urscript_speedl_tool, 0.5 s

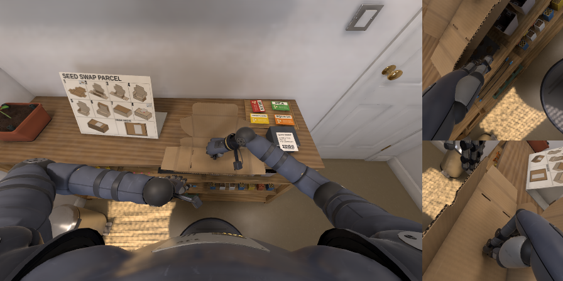R 17 629 331, 0 99 12, -99 -1 12, 0, tips 11 46 123, 21 45 124, 4 52 125, -13 51 122, -28 53 110. L -142 607 128, -21 91 -36, -17 -39 -90, 29, tips 55 -104 74, 27 -144 97, 4 -154 102, -17 -144 97, -40 -123 85. Base. Head 0 56. Camera 1466, 0 83 56, 100 0 0

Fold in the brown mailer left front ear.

speedl(in_tool([0.000, 0.000, 0.000, 0.00, 0.00, 0.00]), a=5) # right
rq_move(255) # right
set_thumb([0.000, 0.000, 0.000]) # right
set_index([0.000, 0.000, 0.000]) # right
set_middle([0.000, 0.000, 0.000]) # right
set_ring([0.000, 0.000, 0.000]) # right
set_little([0.000, 0.000, 0.000]) # right
speedl(in_tool([-0.005, -0.022, 0.003, 0.11, 0.00, 0.00]), a=5) # left
rq_move(176) # left
set_thumb([0.000, 0.000, 0.000]) # left
set_index([0.000, 0.000, 0.000]) # left
set_middle([0.000, 0.000, 0.000]) # left
set_ring([0.000, 0.000, 0.000]) # left
set_little([0.000, 0.000, 0.000]) # left
set_base([0.000, 0.000, 0.000])
set_head([0.00, 0.00])
